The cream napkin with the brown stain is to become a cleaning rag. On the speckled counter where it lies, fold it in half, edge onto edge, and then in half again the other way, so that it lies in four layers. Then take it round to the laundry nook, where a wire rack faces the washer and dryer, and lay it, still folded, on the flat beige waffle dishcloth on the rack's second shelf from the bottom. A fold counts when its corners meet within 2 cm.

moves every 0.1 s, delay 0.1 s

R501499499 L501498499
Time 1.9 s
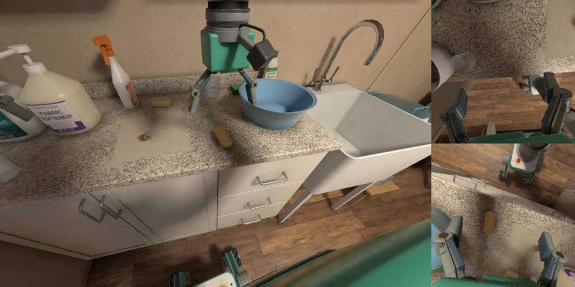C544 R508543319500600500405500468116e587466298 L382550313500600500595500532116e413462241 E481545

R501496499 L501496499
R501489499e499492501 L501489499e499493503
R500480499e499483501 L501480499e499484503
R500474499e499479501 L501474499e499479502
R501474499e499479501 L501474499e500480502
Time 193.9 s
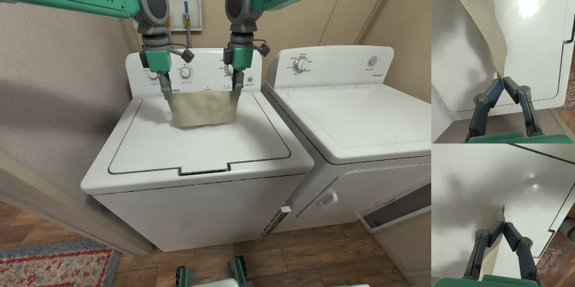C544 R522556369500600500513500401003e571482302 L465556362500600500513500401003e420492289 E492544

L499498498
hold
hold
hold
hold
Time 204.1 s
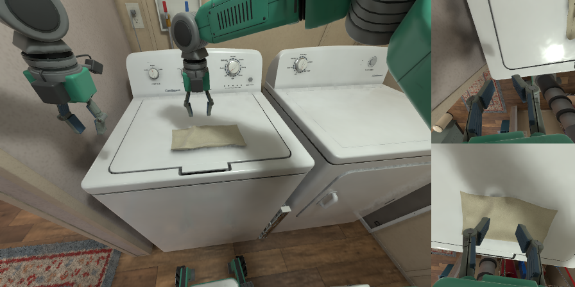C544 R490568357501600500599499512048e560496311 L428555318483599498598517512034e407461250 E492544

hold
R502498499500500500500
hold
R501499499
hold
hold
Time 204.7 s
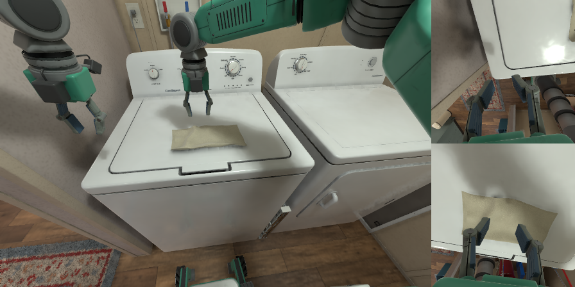C544 R490568357500600500599500514048e560497311 L428555318483599498598517513034e408461250 E492544

R502498498
R503498499 L502499499
hold
R502499499
hold
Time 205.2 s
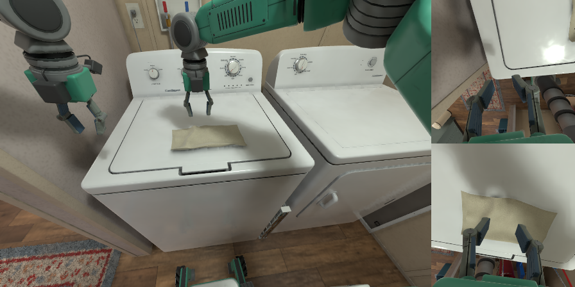C544 R490568357500600500599500514048e560497311 L428556318483599498598517513034e408461251 E492544

hold
R489507485
R477516472
R475520468
R480519470
R488519473
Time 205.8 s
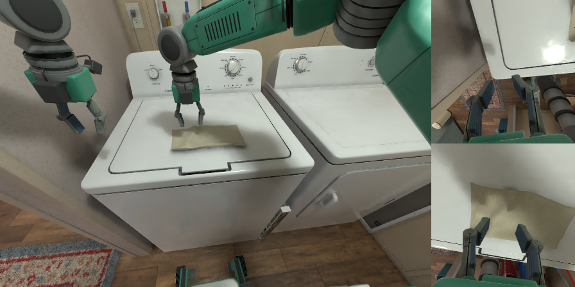C544 R482574348501600500599499514048e555497310 L428556318483599498598517513034e408461251 E492544

R494519476
R499519478499500501500
R503518480
R504514485e502505503
R503509489e501505503
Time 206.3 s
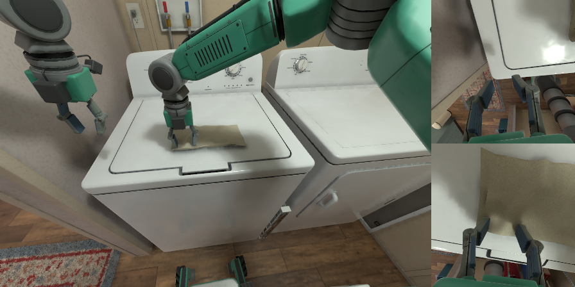C544 R479586335500600500599500514048e552497310 L428556319483599498598517513034e408461251 E492544

R502504494
R501500498
R500490503500500500500
R501481507
R509483508
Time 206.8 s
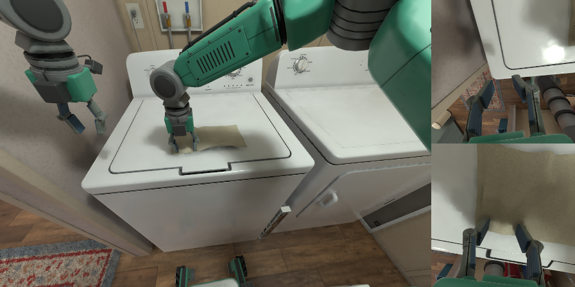C544 R479587333500600500599500513048e553497310 L428556319483599498598517513034e408461251 E492544

R519491506
R530496507
R538498510
R542498511
R541498510e533499503
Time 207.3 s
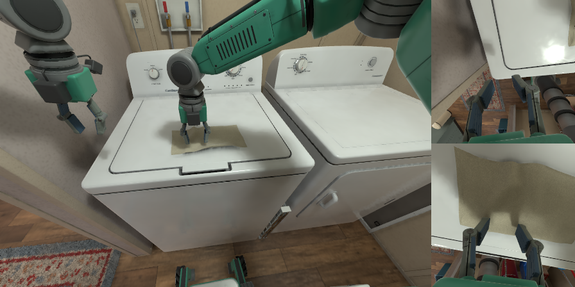C544 R491582338500600500599501513048e564493310 L428556319483599498598517513034e408461251 E492544

R533498507e526502503
R523500503
R512507494
R505514486
R502514485
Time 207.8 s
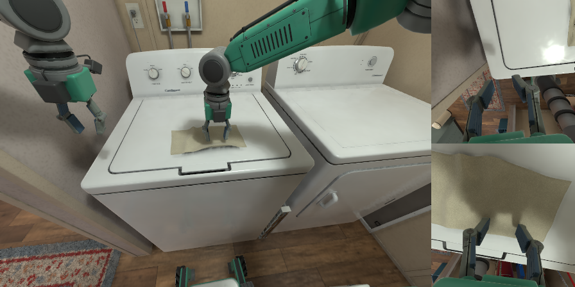C544 R505583341499600500599501513048e576492310 L428555318483599498598517513034e408461251 E492544

R502509489
R501504494
R501500498
R500491503
R498481508500500500522
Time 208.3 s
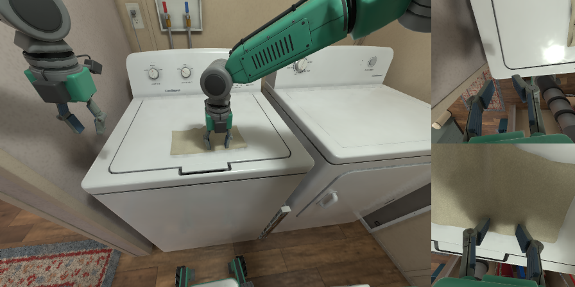C544 R506588337500600500599500513048e575492310 L428555319483599498598517513034e408461251 E492544

R492481511500499500500
R486490513500497500500
R483497515500496500500
R482499516500496500500
R489505514
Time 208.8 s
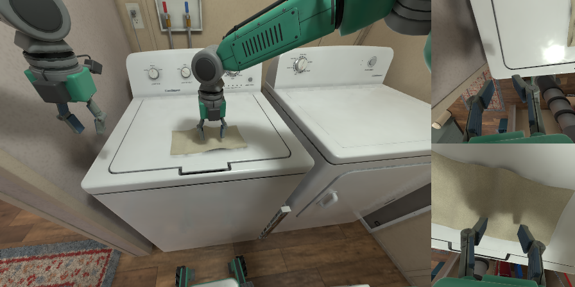C544 R500582343500600500599500517066e571493311 L428555319483599498598517513034e408461251 E492544

R496511511
R500513507
R501510502
R501507499
R501505498
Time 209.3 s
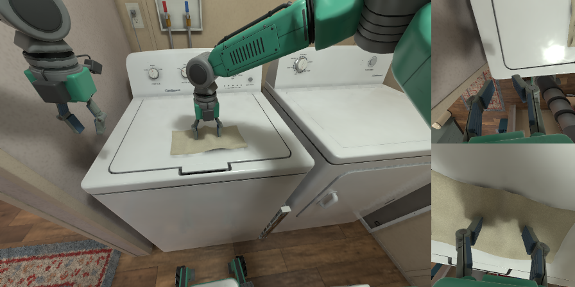C544 R497587349500600499598500519070e567499314 L428556318483599498598517513034e408461250 E492544

hold
hold
hold
R502502499500500500490
R502502499500500500490
R501502499500500500490
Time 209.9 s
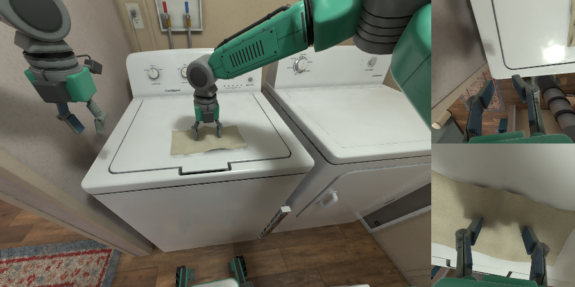C544 R497588349500600500598500519070e566499314 L428556319483599498598517513034e408461251 E492544

hold
R502503499500500500490
R502503499500500500490
R502504499500500500490
R502504499499500500490
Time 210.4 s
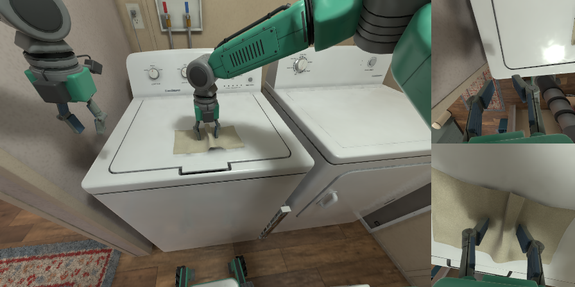C544 R497588349500600500598500519051e566499314 L428556319483599498598517513034e408461251 E492544

R502504499499500500490
hold
R502504499500500500490
R502504499500500500490
R502504499500500500490
hold
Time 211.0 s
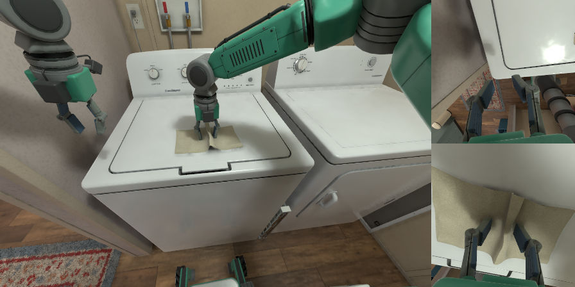C544 R497588349500600500598500519041e566499314 L428556319483599498598517513034e408461251 E492544

R502504499500500500490
R502504498500500500490
R502504498499500500490
R502504499499500500490
R502504499500500500493e501507504
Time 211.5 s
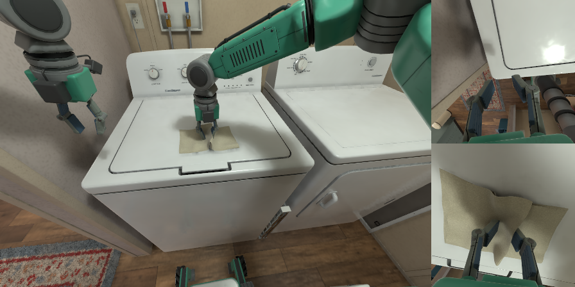C544 R497588349500600500598500519013e567499314 L428556319483599498598517513034e408461251 E492544

R502504499500500500494
hold
hold
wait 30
R502492499
R502480499
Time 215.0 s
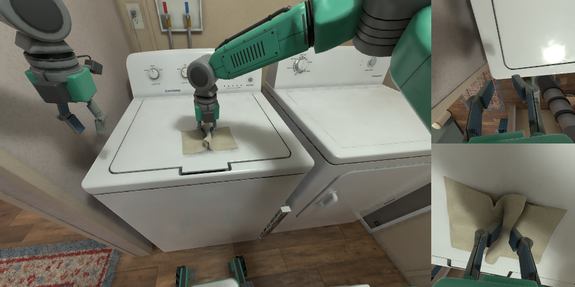C544 R497588349499600500598501519005e567500315 L428556319483599498598517513034e408461251 E492544

R501471499
R502468498
R503466498
R503466500
R505467500
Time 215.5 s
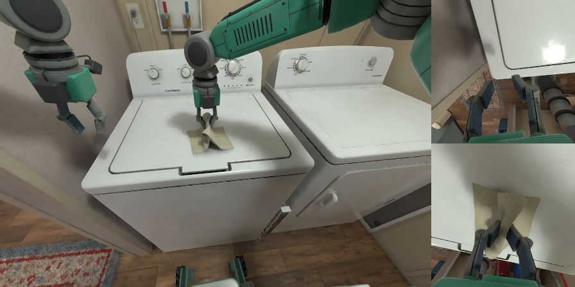C544 R497574348499600500598501519004e569493311 L428556318483599498598517513034e408461251 E492544

R509470500
R517474501500501503500
R526479503499501507500e535499499
R537484505498502511500e550505500
R544489506497502513500e558510499 L502498499500500501500
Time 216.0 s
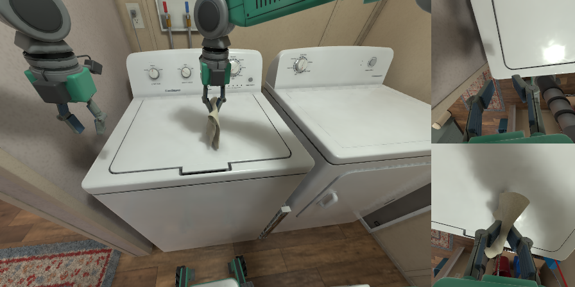C544 R504559350495600500598505518004e580488308 L428556319483599498598517513034e408461251 E492544

R545494506497501515500 L502498499
R544500506497501516500
R545506506497500517500
R543509506497500516500
R527506503498500510500
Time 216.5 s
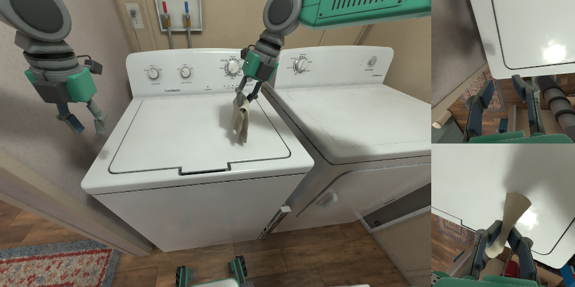C544 R527558353466594495593534515004e612496304 L428556318483598498598517513034e408461251 E492544

hold
hold
hold
R498498499
hold
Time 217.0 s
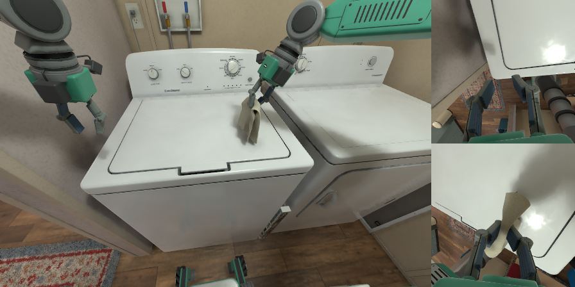C544 R534560354458591493589542514004e620501302 L428555318482598498598518513034e408461251 E492544

R499498499
R498498500
hold
hold
hold
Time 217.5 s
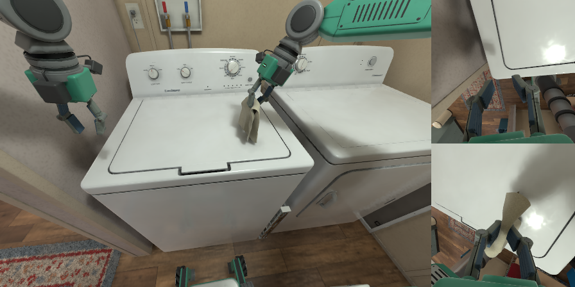C544 R533560355458591493590542514004e620501303 L428556318482598498598518513034e408461251 E492544

hold
hold
hold
hold
hold
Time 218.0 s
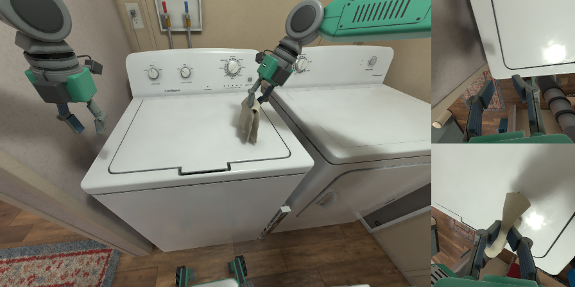C544 R533560355458591493590542514004e620501303 L428556318482598498598518513034e408461251 E492544

hold
hold
hold
R489504496
R478510495
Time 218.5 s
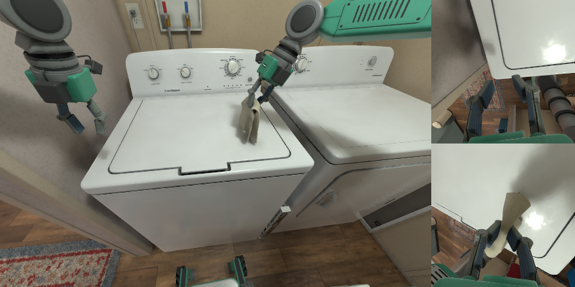C544 R533560355458591493590542514004e620501303 L428556318482598498598518513034e408461251 E492544

R472512494500500500500
R471511494
R471511494500500499500
R470511494501500498500
R470511494501500496500
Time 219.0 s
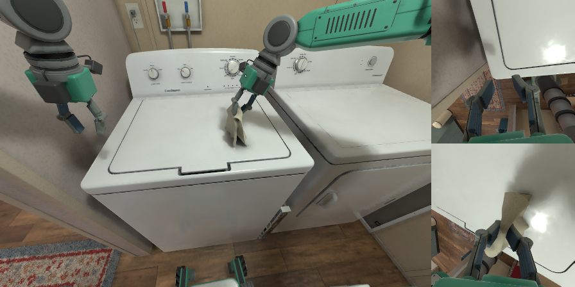C544 R520567352459591493590542514004e610501308 L428555318482598498598518513034e408461251 E492544

R470511494501500494500e466499511
R471512494502500491500
R473512494503500489500
R475511494503500486500
R476510495503501484500
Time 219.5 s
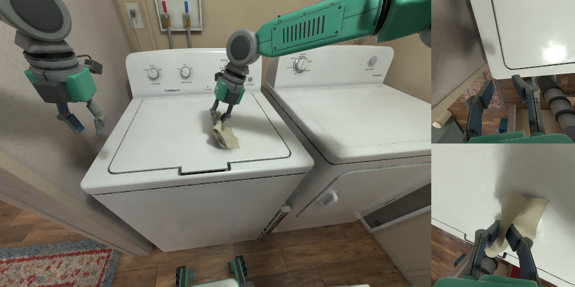C544 R504574350472596495595528515004e590498312 L428555318482598498598518513034e408461250 E492544

R479510496503500483500
R481511496503500483500
R484511496503500483500
R487509496503500484500
R490506497503500486500
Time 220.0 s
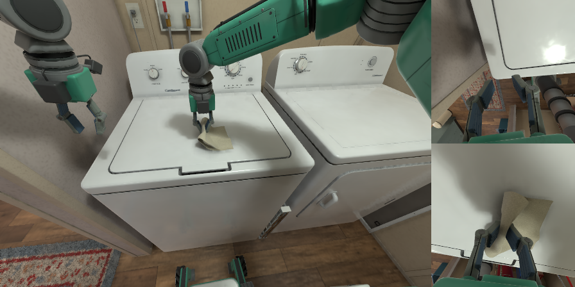C544 R493581348504600500599497516004e562496311 L428555318483598498598518513034e408461251 E492544

R492505497503500488500
R494504498502500489500
R496502498502500491500
R498501498501500495500
hold
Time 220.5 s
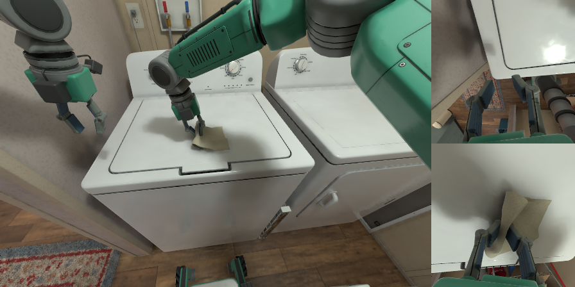C544 R488584347526597504595474515004e545499308 L428556318483598498598517513034e409461251 E492544

hold
R502498500
hold
hold
R499499498501500496500
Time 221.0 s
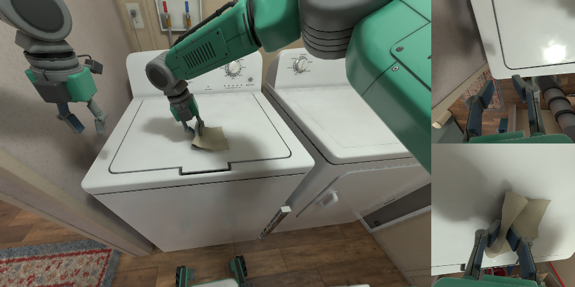C544 R488584348527596504595473515004e543500308 L428555318483598498598518513034e409461251 E492544

R497499498502500491500
R496500497502500489500
R496499498502500489500e477517496
R497499498502500489500e480520498
R498500498502500490500e482522499
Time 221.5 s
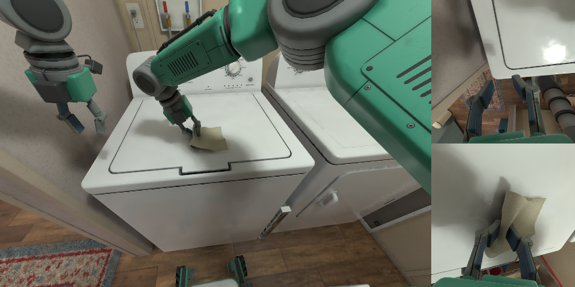C544 R486584347541591506590459514004e534504306 L428556318483598498598517513034e409461251 E492544

R499499499501500494500
hold
R502498499
hold
hold
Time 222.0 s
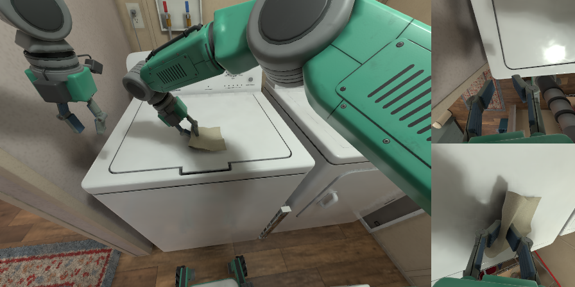C544 R485584347549587507586450513004e530509305 L428555318483598498598517513034e409461251 E492544

hold
hold
R501499499500500500510
hold
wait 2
R502498499501499501500
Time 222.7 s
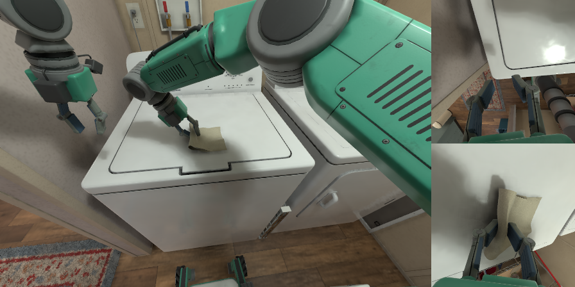C544 R485585347549587507586450513015e530509305 L428555318483598498598518513034e409461251 E492544

R503498499503498505500
R503498498506497511500
R504497498507496514500
R504496497508496515500
R503497498508496514500
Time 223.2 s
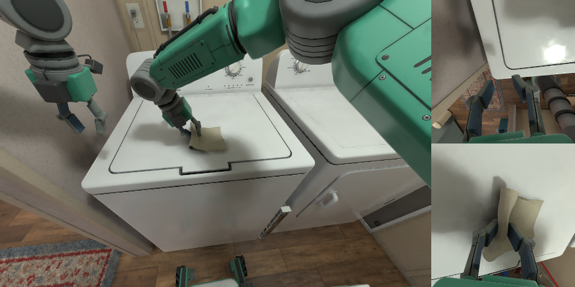C544 R486584347535592518592463514015e538501306 L428555318483598498598517513034e409461251 E492544

R502497498508496513500
R502498498508497513500e521486501
R503498498509498513500
R503498498509498513500
R503499497509498512500
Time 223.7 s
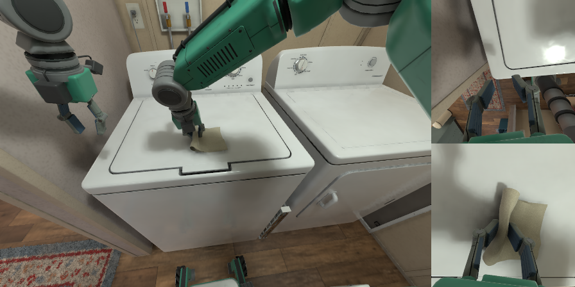C544 R487584346510593535598484515015e550490304 L428556318483598498598517513034e409461251 E492544

R503498498509499512500
R502498498509499512500
R503498498510500512500e503489491
R503499498510500512500
R503499498510501511500
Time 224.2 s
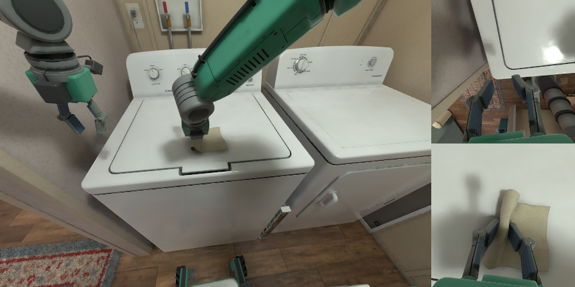C544 R488584345489585551599503516015e554482299 L428556319483598498598517513034e409461251 E492544

R503499498510502511500
R503500497510502511500
R503500498510502511500
R501499499506501508500
hold
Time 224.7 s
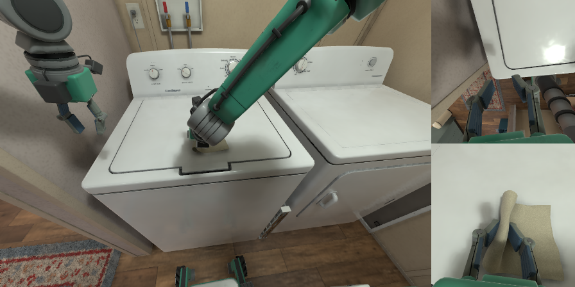C544 R489585345475571565597520515015e555480299 L428556319483598498598517513034e409461251 E492544

hold
hold
hold
R502499499
R503499499
hold
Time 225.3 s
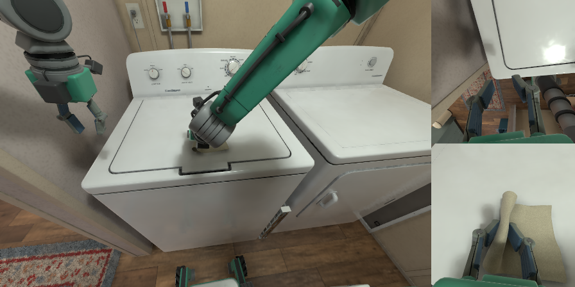C544 R488585345474571566597521515015e556481300 L428556319483598498598518513034e408461251 E492544

hold
hold
R501498499501500500485
hold
R501499499500500500500
hold
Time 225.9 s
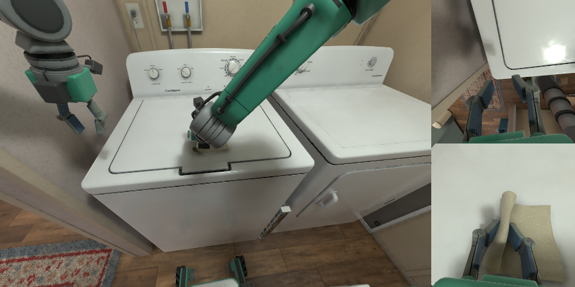C544 R489585345474570566597521515015e556481300 L428556319483598498598517513034e408461251 E492544

hold
hold
hold
hold
R503489500500500499500
R506480501501500498500
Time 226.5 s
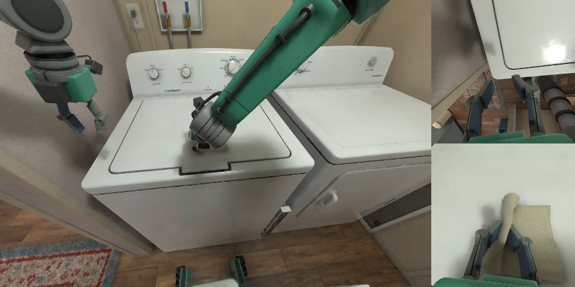C544 R489585345474571566597521515004e556481300 L428556319483598498598517513034e408461251 E492544

R509476501501500498500
R512476502500500498500
R515473503e517484487
R518471503
R523469503500500501500
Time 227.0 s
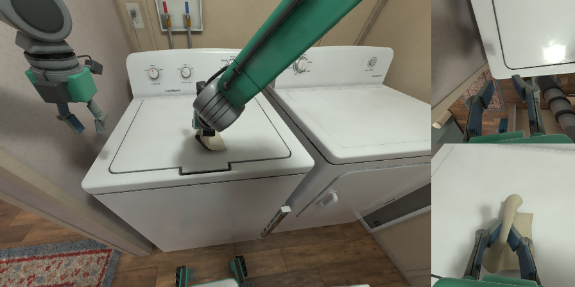C544 R494573346477571567597518516004e562472292 L428556319483598498598517513034e409461251 E492544

R528469503500500502500
R530474503500500502500
R531481504499500502500
R531487505500501503500e536499496
R532492504500501505500e539504501
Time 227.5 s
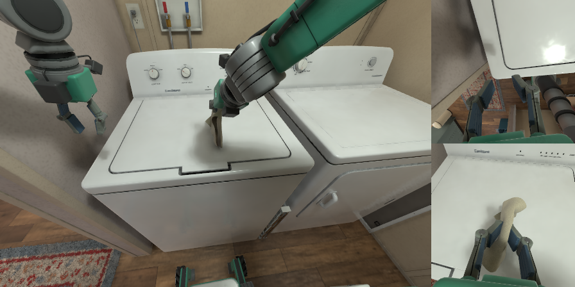C544 R507559348474570566597521516004e578464283 L428556319483598498598517513034e408461251 E492544

R534495505500501506500e544508503
R535496505500500507500e549513503
R537498504500500509500e554518501
R535498504501501510500
R523498503
